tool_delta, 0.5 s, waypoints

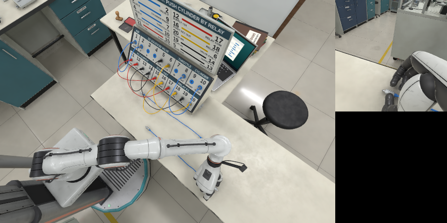R 202 879 -91, 35 89 -28, -65 1 -76, 8, tips 24 46 155, 25 88 156, 9 62 105, -14 57 94, -30 56 84. Base. Camera 892, -4 93 36, 100 5 0

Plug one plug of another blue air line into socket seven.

R492500515499500501499t500500500i500499501m500500500r500500500l500501499 B500500500
